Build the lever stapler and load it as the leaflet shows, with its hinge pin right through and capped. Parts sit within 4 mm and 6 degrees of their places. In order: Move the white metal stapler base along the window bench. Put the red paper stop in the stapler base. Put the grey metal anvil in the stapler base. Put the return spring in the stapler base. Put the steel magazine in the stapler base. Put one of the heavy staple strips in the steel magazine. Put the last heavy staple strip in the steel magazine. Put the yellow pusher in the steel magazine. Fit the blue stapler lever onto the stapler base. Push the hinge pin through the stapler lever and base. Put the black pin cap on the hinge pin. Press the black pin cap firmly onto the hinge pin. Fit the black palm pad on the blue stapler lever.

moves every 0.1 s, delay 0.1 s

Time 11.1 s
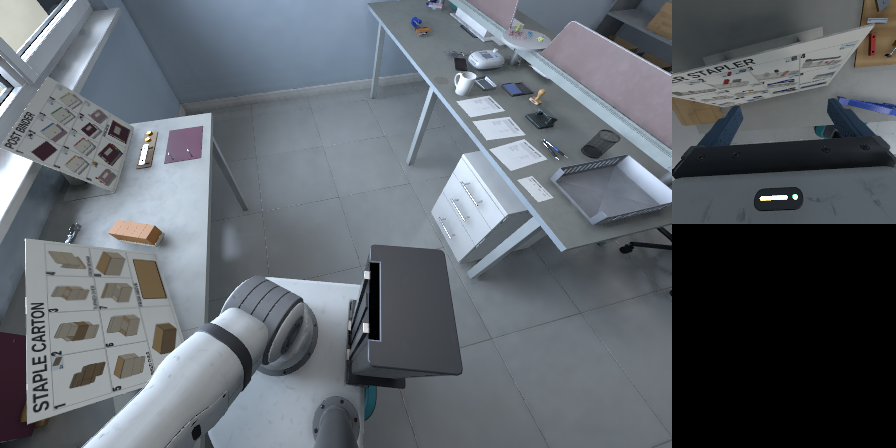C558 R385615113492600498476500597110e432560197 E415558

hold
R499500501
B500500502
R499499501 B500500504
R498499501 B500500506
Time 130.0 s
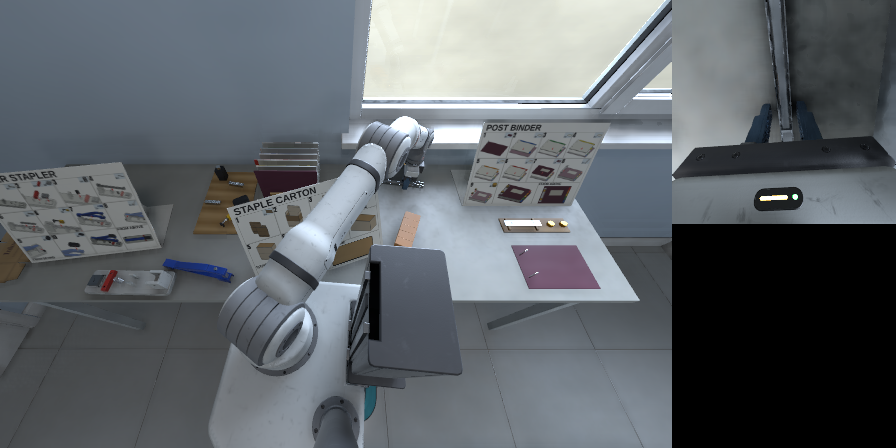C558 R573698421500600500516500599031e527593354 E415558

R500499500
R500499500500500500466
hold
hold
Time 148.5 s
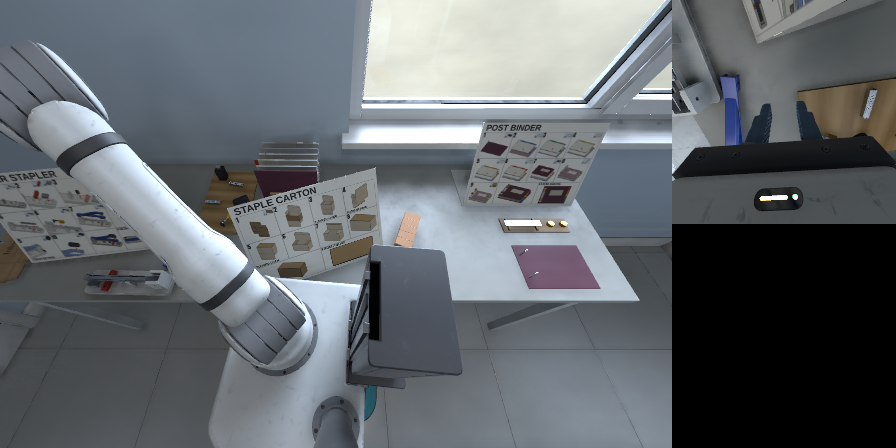C558 R372675362500600500507500600031e417544324 E415558

R519504539
R516505540500501500500
R513508542501501500503
R511513542
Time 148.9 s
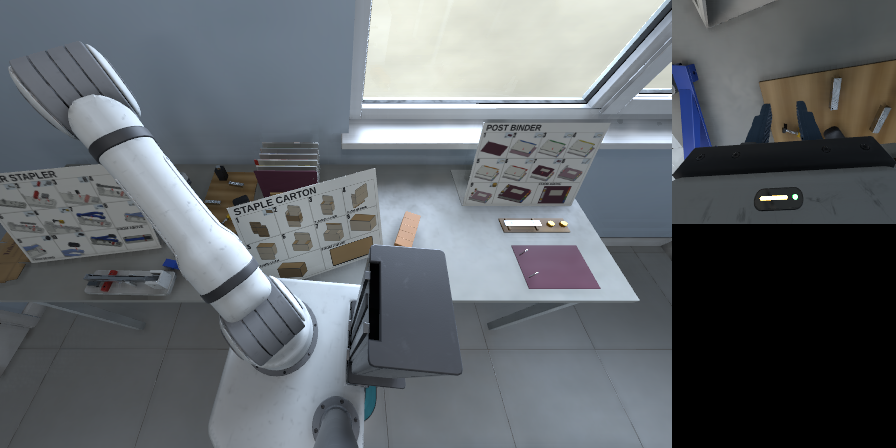C558 R380677379500600499509501600031e421550334 E415558

R508517539501500500497
R505518533
R503517524
R502516515
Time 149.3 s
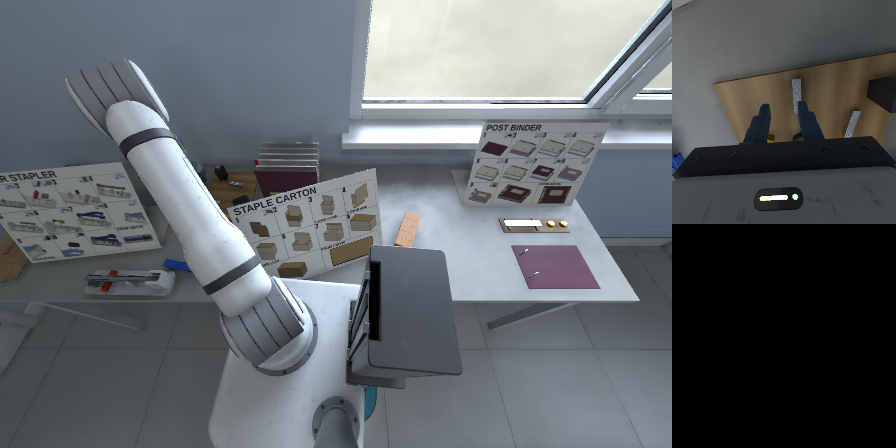C558 R383684395500600500509500600030e421560343 E415558

R501514506
R500511501
R500508499
R499504500
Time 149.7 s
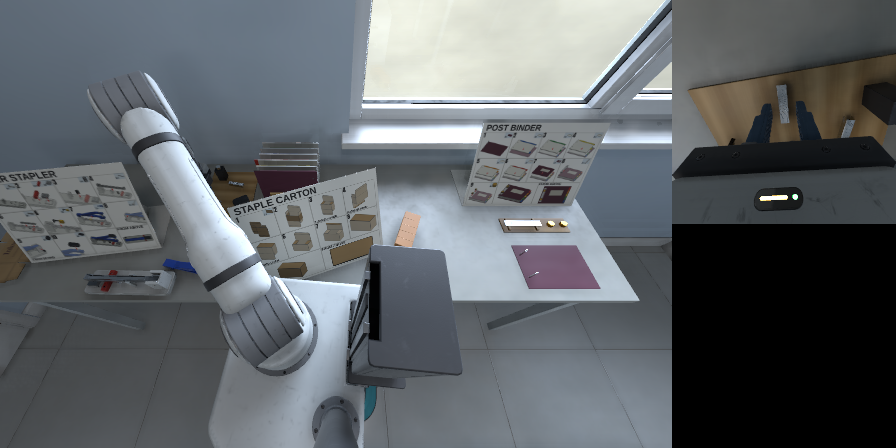C558 R384690397500600500509500600030e420564345 E415558

hold
R500500500
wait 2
R501502500500500500503
R501505499500500500494
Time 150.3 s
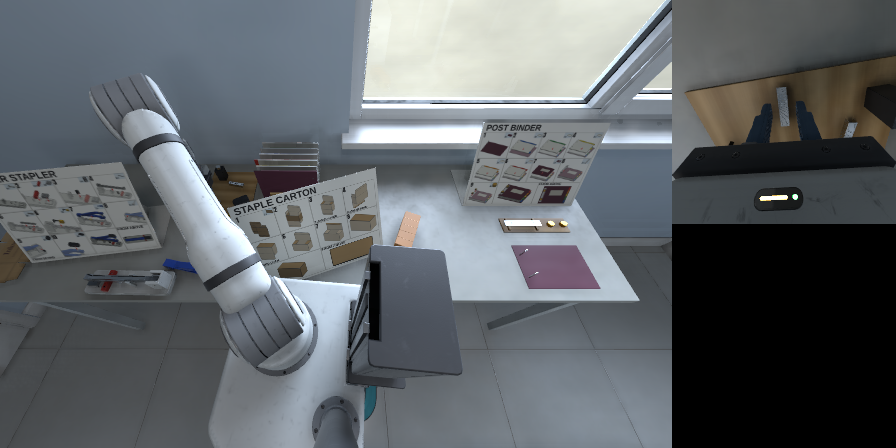C558 R383691397500600501509499600030e420564345 E415558

R500507499
R500508499500500500489
R500507500
R500505501
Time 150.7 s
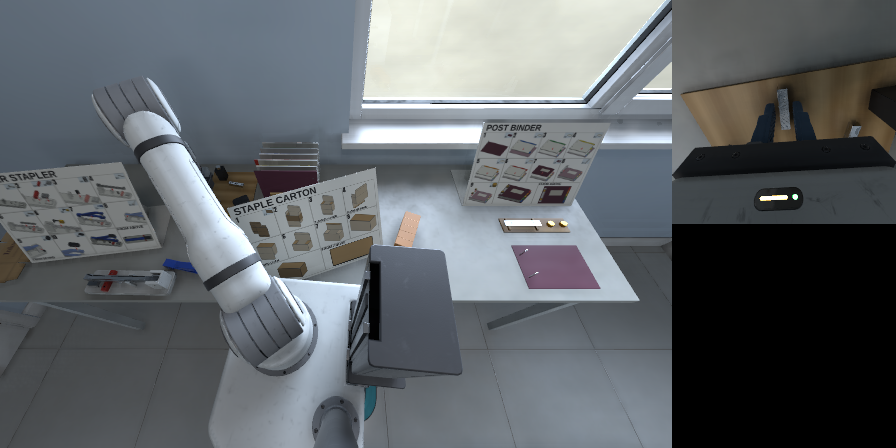C558 R384694397500600500509500600022e420566346 E415558

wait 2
R500500500
hold
R500500500500500500496
hold
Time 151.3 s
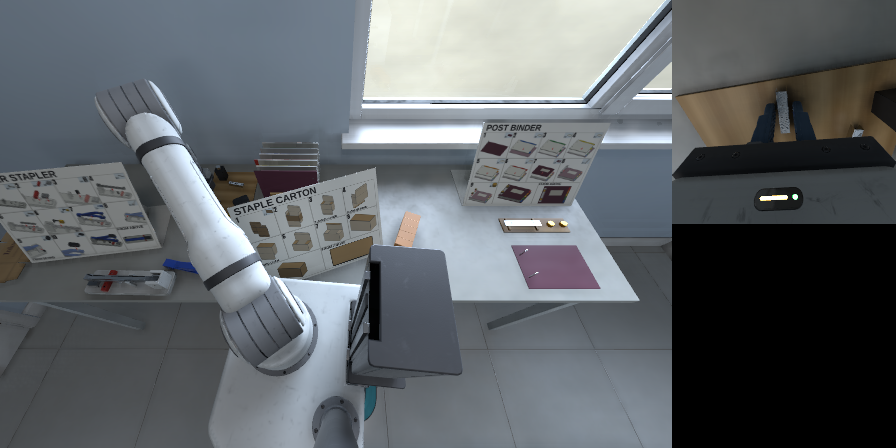C558 R383695397500600501509500600020e419567346 E415558

hold
R500500500500500500496
hold
R500500499500500500496
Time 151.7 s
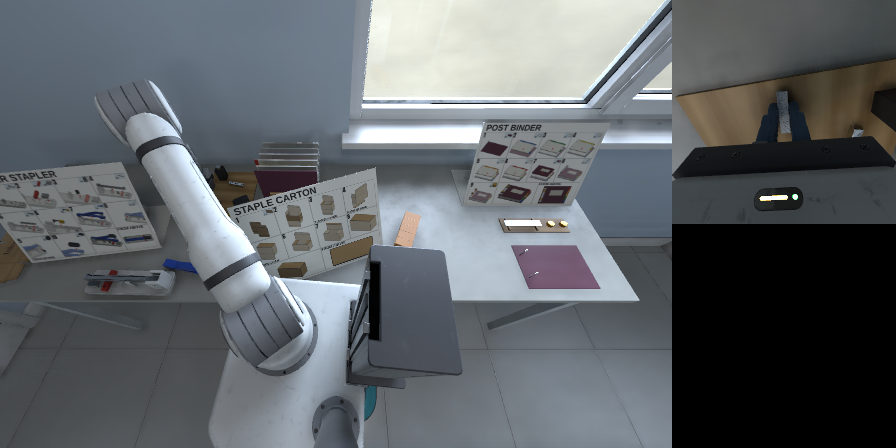C558 R383695397500600501509500600014e419567346 E415558

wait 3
R500500500500500500497
hold
hold
R500493501
R501486500
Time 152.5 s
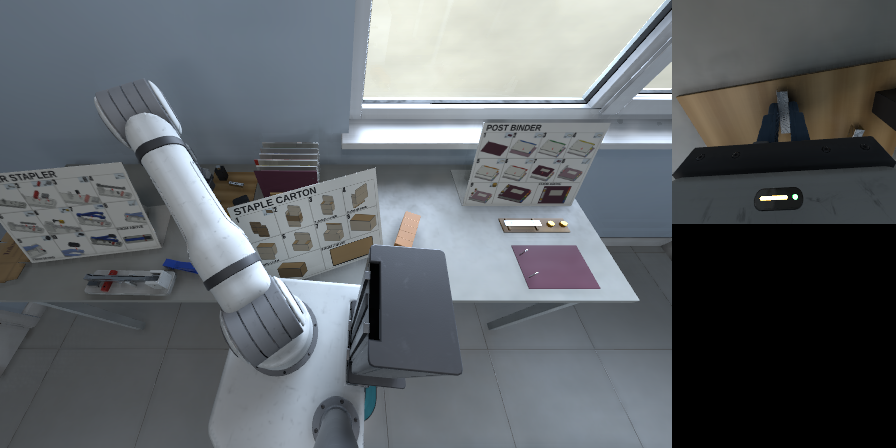C558 R383695397500600500509500600012e420566346 E415558

R500478495
R499473488
R497471479
R496474471
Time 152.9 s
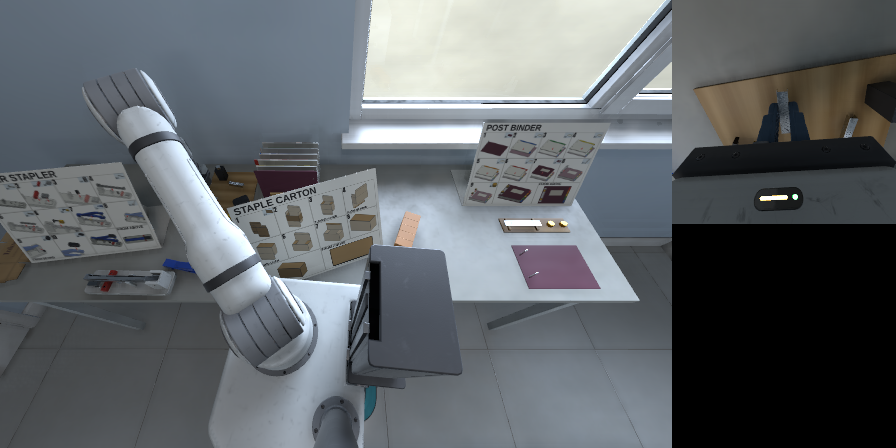C558 R383684392500600501509499600012e421557341 E415558

R493480465
R490485463
R485489462499499500500
R481492462499498500500
